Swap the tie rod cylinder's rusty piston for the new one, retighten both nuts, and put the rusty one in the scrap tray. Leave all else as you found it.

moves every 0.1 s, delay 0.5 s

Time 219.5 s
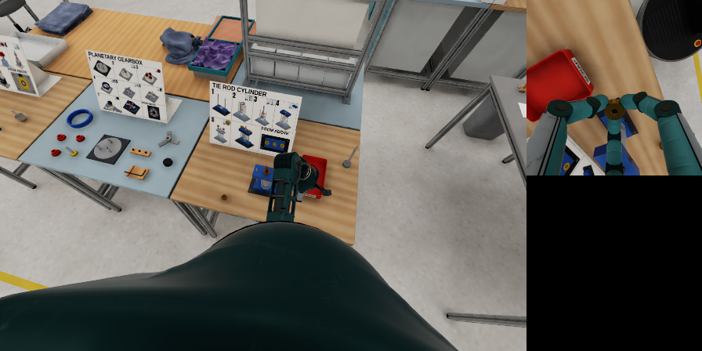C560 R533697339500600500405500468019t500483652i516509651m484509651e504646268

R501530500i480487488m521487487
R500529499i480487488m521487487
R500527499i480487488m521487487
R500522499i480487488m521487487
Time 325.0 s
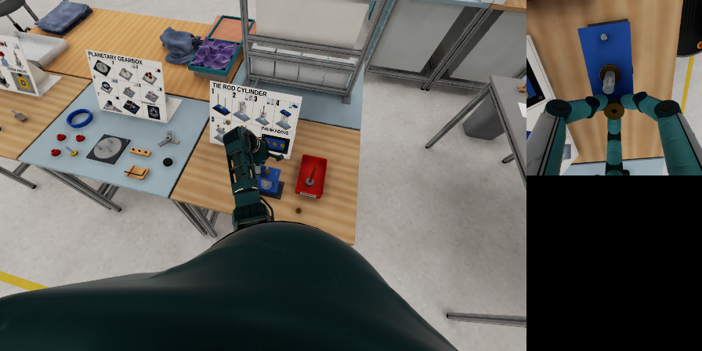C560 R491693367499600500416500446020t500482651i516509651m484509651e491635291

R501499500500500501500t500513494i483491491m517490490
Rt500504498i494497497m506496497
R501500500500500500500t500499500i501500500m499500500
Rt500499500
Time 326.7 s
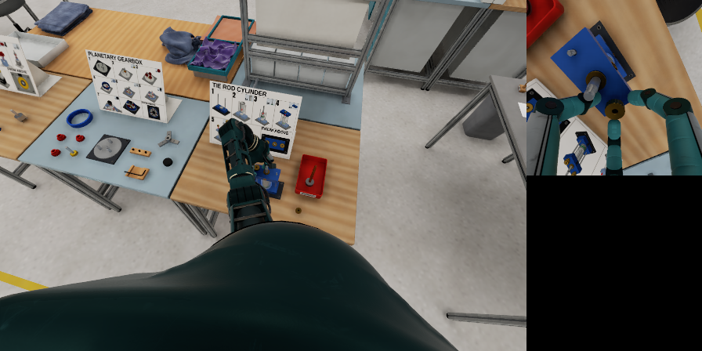C560 R491693367500600500402500481041t500471652i525514652m475515652e488628300

R500500500500458501500
R501501500501459500500
R501502500501467500500
R501503500501478500500
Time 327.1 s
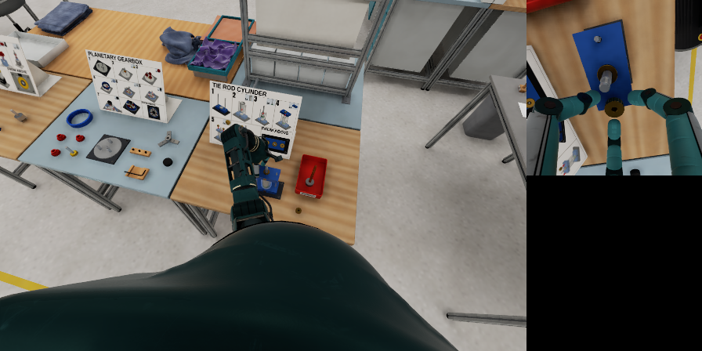C560 R491692367500600500426500433042t500471652i525514652m475515652e491635290

R500502500500489500500
R500501500
hold
hold
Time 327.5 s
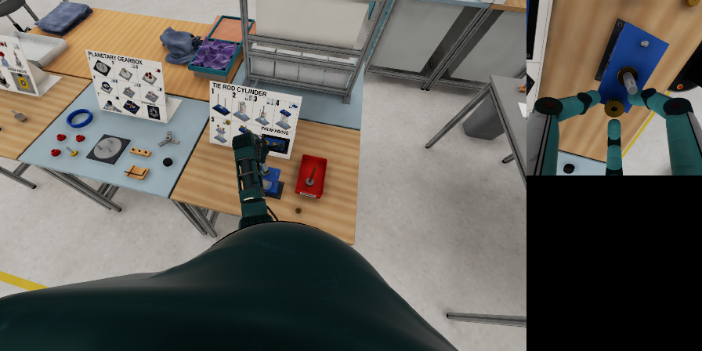C560 R491692367500600500475500403042t500471652i525514652m475515652e495639284

Rt500502500i499499500m502499500
Rt500508500i494496500m507496500
Rt500511500i491495500m510494500
Rt500511500i491495500m510494500
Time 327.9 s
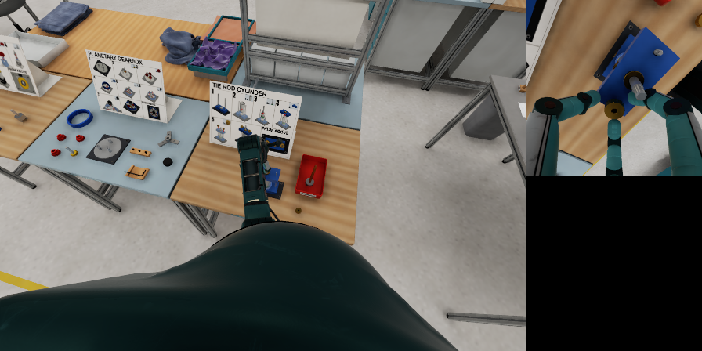C560 R491693367500600500484500401042t500471652i525514652m475515652e496640284

Rt500502499i497498499m503498499
Rt500507496i490495495m510494494
Rt500512493i485491491m516491490
Rt500513494
R500499500500503500500i486492493m515491492
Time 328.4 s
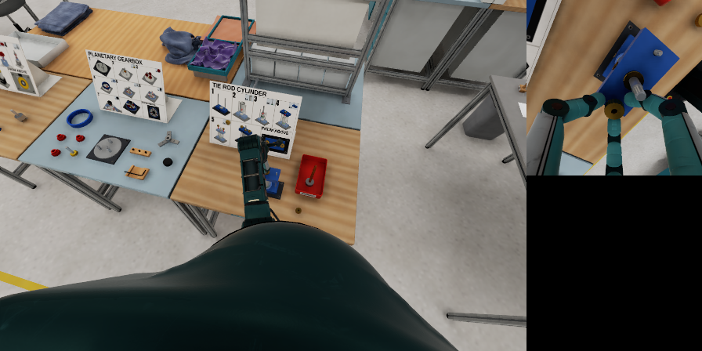C560 R491693367500600500484500401027t500479652i519511652m481511652e496640284

R500499499500522500500t500511495
R500500499500543500500
R500500499500554500500t500512494i486492492m516490491
R500500499500556500500t500514493i483490490m518489489
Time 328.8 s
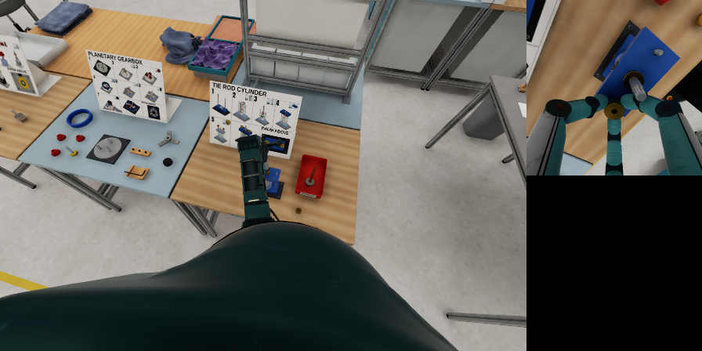C560 R491693367500600500484500401020t500482651i516509651m484509651e496640284

R500500500500556499500t500516492i481489489m520488488
R500500500500551499500t500517492i480489488m521487487
R500499500500532499500m521487487
Rm521487487
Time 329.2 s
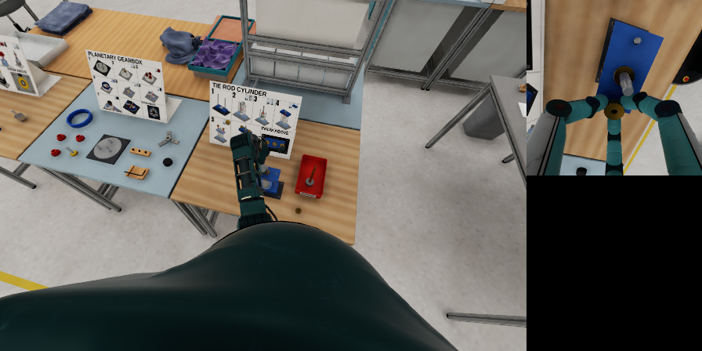C560 R491693367500600500445500417020t500482651i516509651m484509651e494638286

R500499500500502500500t500514493i483490490m518489489
Rt500511495i487492493m514491492
Rm514491492
Rt500508496i490494495m511493494
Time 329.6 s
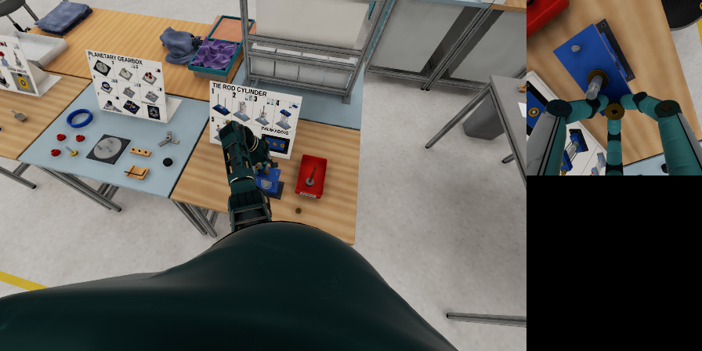C560 R491693366501600500402501481019t500483651i515509651m484509651e488628299

Rt500503499i496498499m504497499
Rt500499500i500500499m499500500
Ri501500500
Rt500499499i501501499m499501499
Rt500498500i502501500m498501500
Rt500494500i505503500m495503500
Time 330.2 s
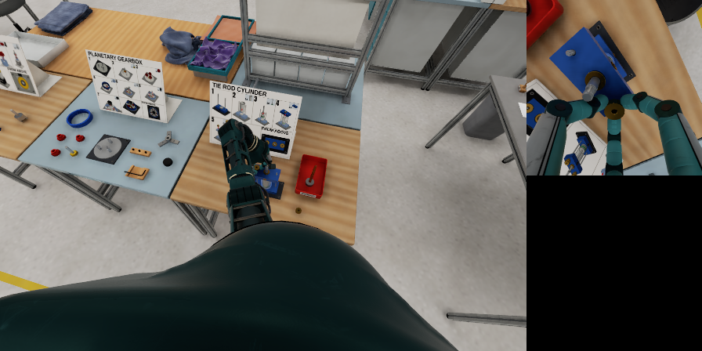C560 R491693367501600500401501483023t500481652i517510651m483510652e488628300

Rt500492501i507504501m493504501
Rt500493501
hold
R500500500500498500500t500498500
R500498500500492500500
R500496500500484500500
R500497500500472501500
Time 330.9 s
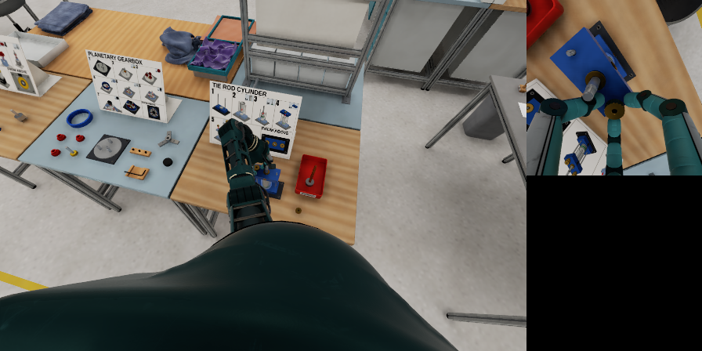C560 R491693367501600500401501483036t500474652i522513652m477513652e488628299

R500500500500462501500
R500501499500458500500
R501500499500458500500
R501500500500458500500
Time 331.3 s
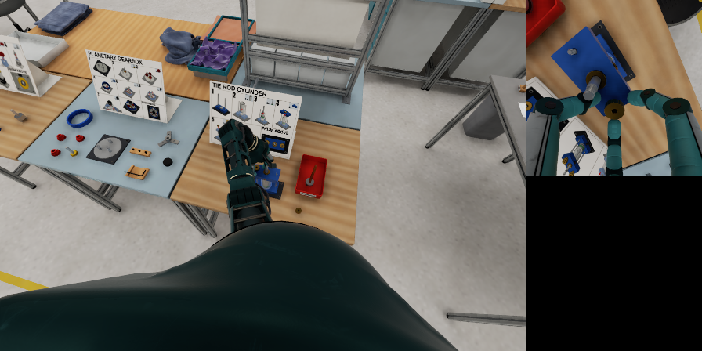C560 R491692367500600500403501475041t500471652i525514652m475514652e488630297

R500500501501459500500
R501501501501467500500
R501503500500478500500
R501502500500489500500
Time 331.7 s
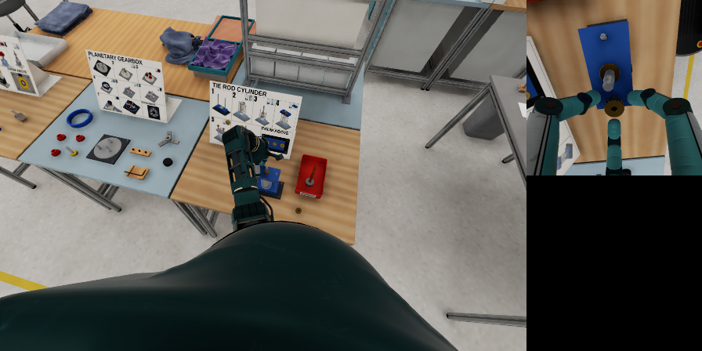C560 R491692367500600500426500433041t500471652i525514652m475514652e491635290

hold
hold
Rt500502500i499499500m502499500
Rt500508500i494496500m507496500
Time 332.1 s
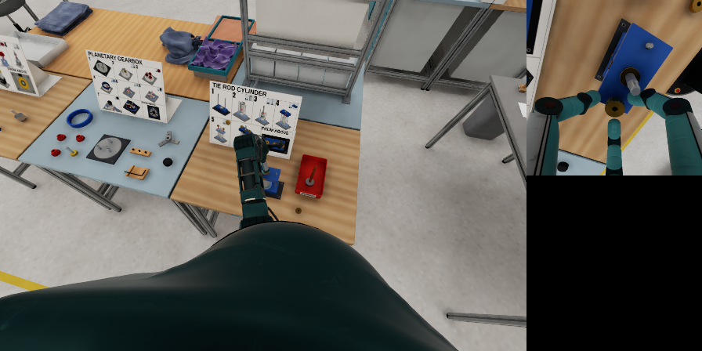C560 R491692367500600500475500403041t500471652i525514652m475514652e495639284

Rt500511500i491495500m510494500
Rt500511500i490494500m510494500
Rt500504499i494497498m506497498
Rt500508496i489493494m513493493
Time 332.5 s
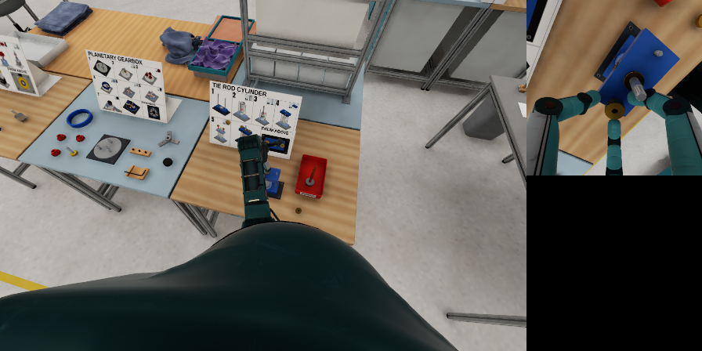C560 R491693367500600500485500401041t500471652i525514652m475514652e496640284

R500501500500503500500t500511493i485491490m517490489
R500501500500522500500i486492492m516491491
R500500499500543500500t500510495
R500500500500554500500t500511495i486492492m516491491
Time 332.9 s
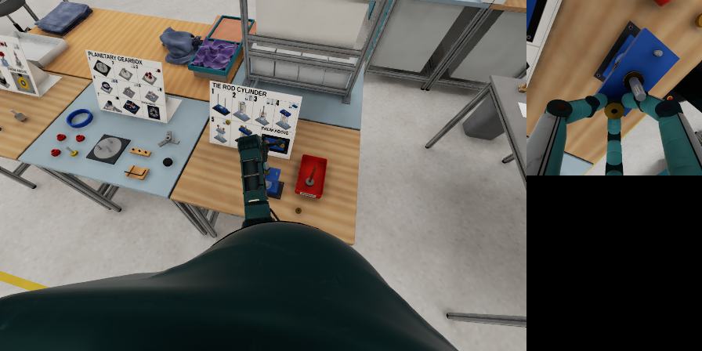C560 R491693367500600500484500401023t500481653i517510653m482510653e496640284

R499500500500556500500t500513494i484491491m518489489
R499500500500555500500t500515493i482489489m520488488
R500500500500551499500t500516492i481489488m521488487
R500499500500533499500
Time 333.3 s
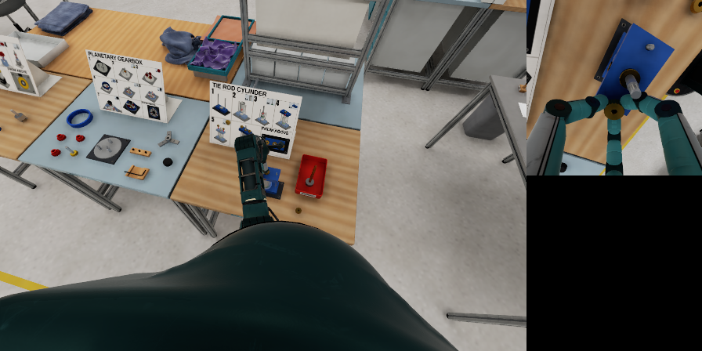C560 R491693367500600500454500411020t500482651i516509651m484509652e494638286

hold
hold
Rt500513493i484490490m518489489
Rt500507497i490494495m511493494
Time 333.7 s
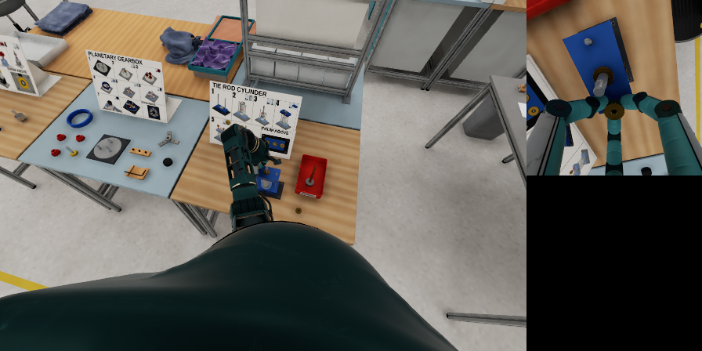C560 R491693367499600500407500464020t500482651i516509651m484509651e490633294

Rt500503499i497498498m504498498
Rt500499500i501500500m499500500
hold
Rt500498500i501501500m499501500
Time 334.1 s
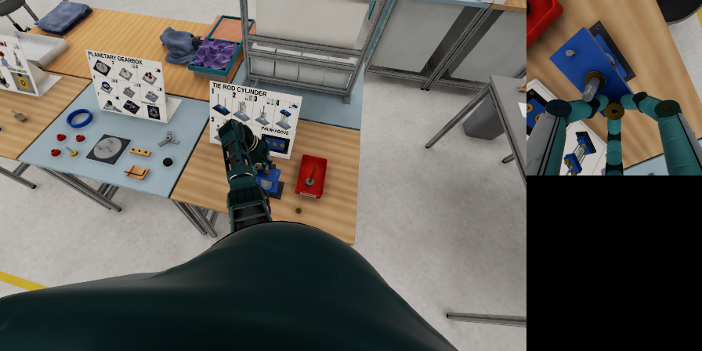C560 R491693366500600500402500483020t500482651i516509651m484509651e488628299

Rt500498500i501501500m499501500
Rt500494500i505503500m495503500
Rt500493500i506504500m494504500
Rt500494501i506503501
Rt500496501
R500500500500499500500i502501501
R500498500500493500500
